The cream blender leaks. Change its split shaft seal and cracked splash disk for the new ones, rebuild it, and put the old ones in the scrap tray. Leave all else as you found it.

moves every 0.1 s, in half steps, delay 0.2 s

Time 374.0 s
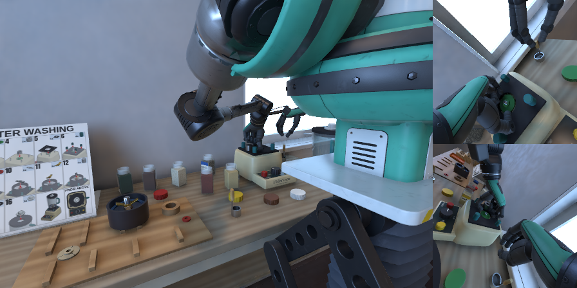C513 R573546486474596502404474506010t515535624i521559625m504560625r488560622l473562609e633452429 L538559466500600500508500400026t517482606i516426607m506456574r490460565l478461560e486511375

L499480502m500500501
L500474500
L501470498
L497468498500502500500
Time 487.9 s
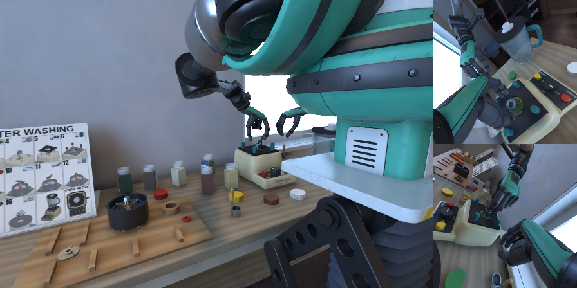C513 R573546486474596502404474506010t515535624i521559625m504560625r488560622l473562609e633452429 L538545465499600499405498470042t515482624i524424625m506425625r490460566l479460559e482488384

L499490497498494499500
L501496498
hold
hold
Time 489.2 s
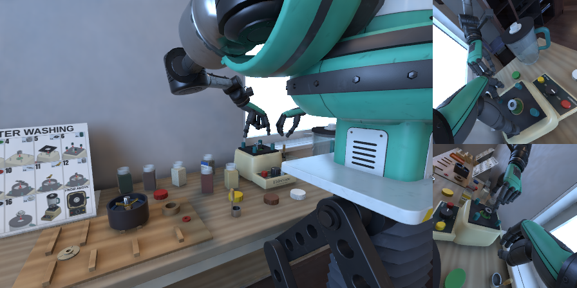C513 R573546486474596502404474506010t515535624i521559625m504560625r488560622l473562609e633452429 L537542464499600499407499463070t515511623i516395624m506456578r490460566l479460559e479486383

Lm500500496
hold
hold
hold
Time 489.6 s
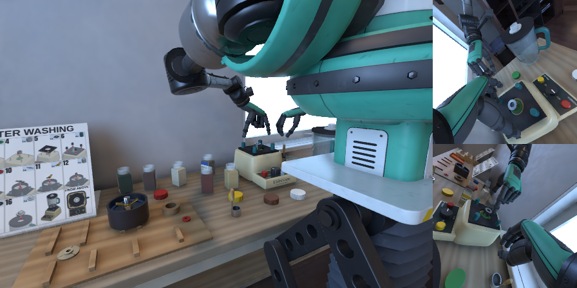C513 R573546486474596502404474506010t515535624i521559625m504560625r488560622l473562609e633452429 L537542464499600499407499463072t515512623i515394624m506457574r490460566l479460559e479486383

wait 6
L495498494500498500500t500489502i500511502e483508496
L485498487500496500500t500484502i500516502
L469498474500492500500t500484501i500515501
L457490463502488501500t500489500i500511500
L442492443500484500500t499490500i499511500
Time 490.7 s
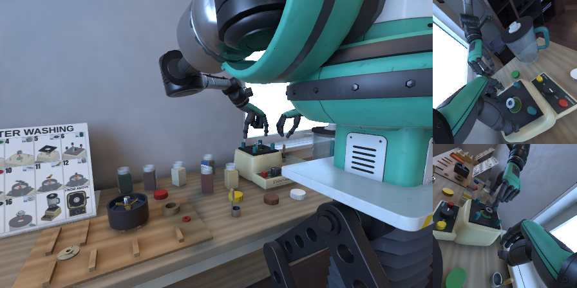C513 R573546486474596502404474506010t515535624i521559625m504560625r488560622l473562609e633453428 L534541462499600499408499461049t516497625i515410626m506457574r490460566l479460559e474488381

L431492431500480500500t500487500i500511500e411490432
L425492426500478500500t500488500i500511500e411486422
L422492427498478499500t500491500i500512500e419486417
L420496426498478499500t500491500i500506500e428490411
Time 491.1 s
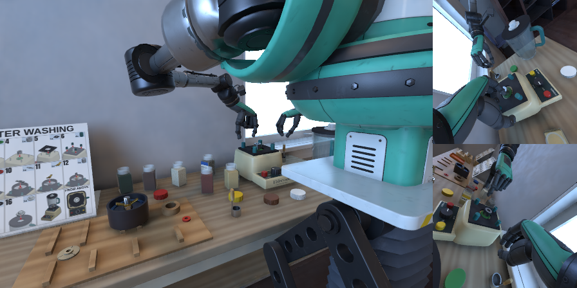C513 R573546486474596502404474506010t515535624i521559625m504560625r488560622l473562609e633452429 L521540449499600500414499449028t515483625i515424626m506457574r490460566l479460559e457486368

L419496427498480499500t500498500i500506500e437488408
L420496426498482499500t500496500
L419500427497482501500t500496499i500506499r500500499
L417502431499484502500t501487497i501512497m500500498r500500497l500500498
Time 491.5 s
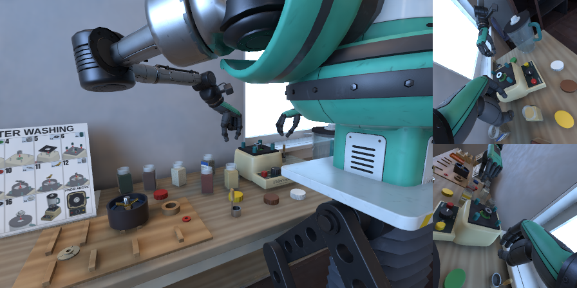C513 R573546486474596502404474506010t515535624i521559625m504560625r488560622l473562609e633453429 L504539432500600500424500436016t515476625i515432626m506457574r490460566l479460559e443483349

L417504433499486502500t500499500i500499500m500500501r499500500l500501500
L416506435498486499500m500500501r500500501
L416508435498488499500i499494501
L413510433497488501500
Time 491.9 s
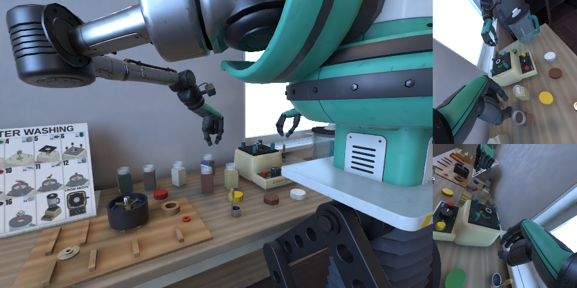C513 R573546486474596502404474506010t515535624i521559625m504560625r488560622l473562609e633453429 L489539420499600500430500429011t515472624i516435625m506457574r490460565l478461559e437481329

L413510433499488502500
L412508434500488500500
L414508434498490499500
L416506435498490499500
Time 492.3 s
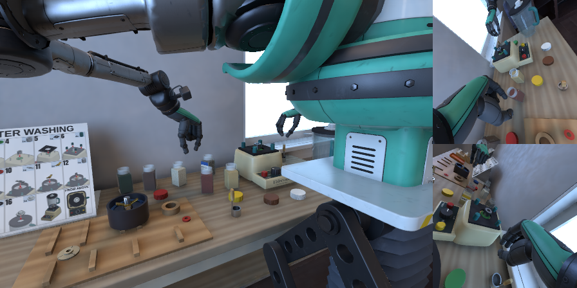C513 R573546486474596502404474506010t515535624i521559625m504560625r488560622l473562609e633453429 L472541406499600500436500423014t515474625i515433625m506457574r490460566l478461559e437478309

L415506437499488502500
L414506438499488502500
L417510438500488500500
L420522440498490499500
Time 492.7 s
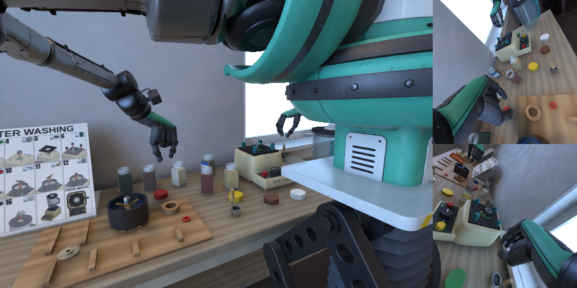C513 R573546486474596502404474506010t515535624i521559625m504560625r488560622l473562609e633453429 L454543393499600500443499418014t515474625i515433625m506457574r490460566l478461559e440473295

L425538443498490499500
L437554457
L454560471
L473552484499500502500
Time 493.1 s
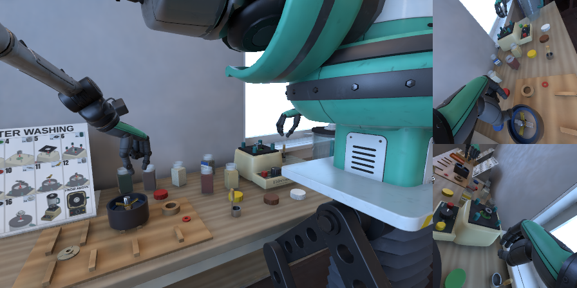C513 R573546486474596502404474506010t515535624i521559625m504560625r488560622l473562609e633453429 L439550382500600500448500415014t515474625i515433625m506457574r490460566l478461559e443470288

L485538490
L493526495
L496518495
L495512497
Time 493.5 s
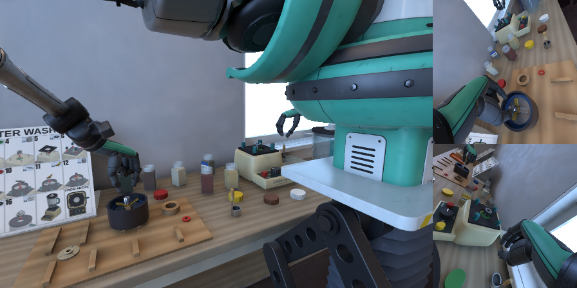C513 R573546486474596502404474506010t515535624i521559625m504560625r488560622l473562609e633453429 L435559379500600499448499415014t515474625i515433625m506457574r490460566l478461559e442472290

L497506498
hold
hold
hold
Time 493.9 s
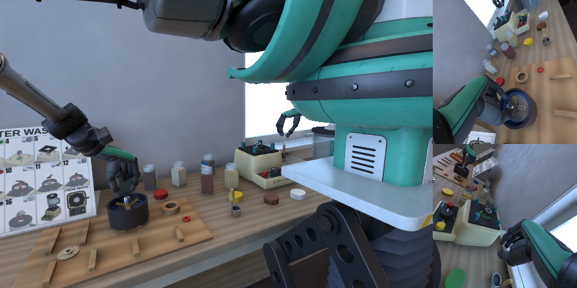C513 R573546486474596502404474506010t515535624i521559625m504560625r488560622l473562609e633453429 L435560379499600499448499415014t515474625i515433625m506457574r490460566l478461559e442472291

hold
hold
Re502500501 L500500500e502508497
Le502512494
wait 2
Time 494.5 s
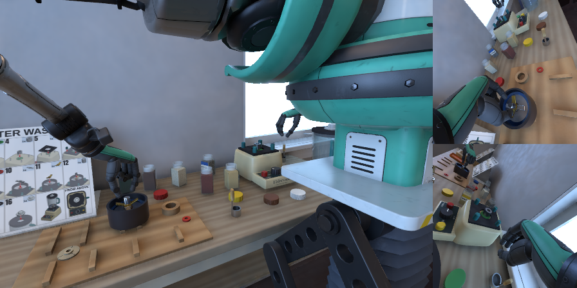C513 R573546486474596502404474506010t515535624i521559625m504560625r488560622l473562609e634453428 L435560379499600500448499415014t515474625i515433625m506457574r490460566l478461559e442473290

Re502498501 Le503510495
hold
Re502500501 Le505514493
hold
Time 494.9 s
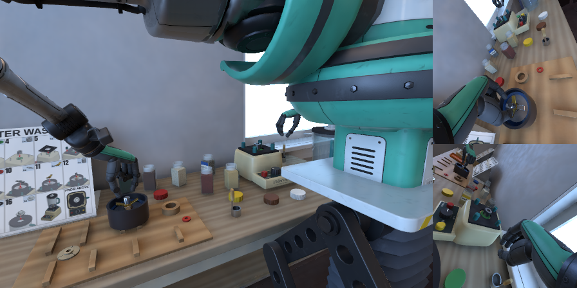C513 R573546486474596502404474506010t515535624i521559625m504560625r488560622l473562609e634453428 L435560379499600500448499415014t515474625i515433625m506457574r490460566l478461559e442475289

Re500498500 Le505516493
hold
Le507520493
hold
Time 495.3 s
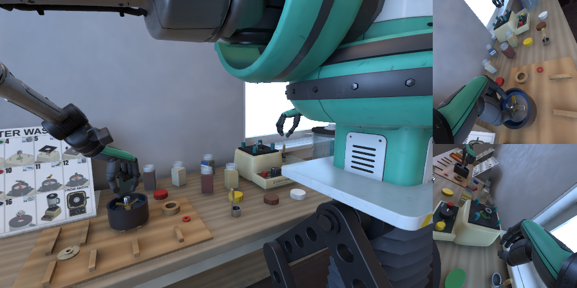C513 R573546486474596502404474506010t515535624i521559625m504560625r488560622l473562609e634453428 L435560379499600499448499414014t515474625i515433625m506457574r490460566l478461559e443477288

Le508524488
Le508524488
hold
hold
